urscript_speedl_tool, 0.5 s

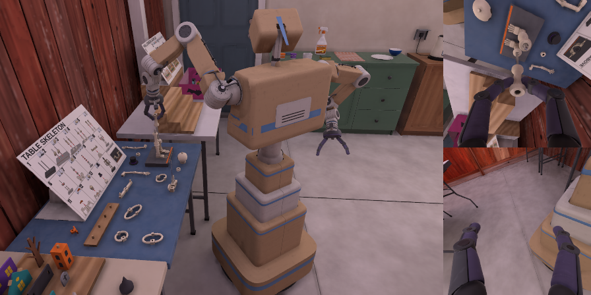R 575 827 1282, -16 51 -85, -91 26 33, 126, tips 0 -74 146, 0 74 147. L -339 647 1340, -8 97 24, -94 1 -35, 9, tips 0 14 145, 0 -12 146. Base. Camera 881, 0 53 85, 100 1 0

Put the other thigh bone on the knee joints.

speedl(in_tool([0.000, 0.000, 0.000, 0.00, 0.00, 0.00]), a=5) # right
rq_move(0) # right
set_thumb([0.000, 0.000, 0.000]) # right
set_index([0.000, 0.000, 0.000]) # right
speedl(in_tool([0.003, 0.001, 0.010, 0.00, 0.00, 0.00]), a=5) # left
rq_move(255) # left
set_thumb([0.000, 0.000, 0.000]) # left
set_index([0.000, 0.000, 0.000]) # left
set_base([0.000, 0.000, 0.000])
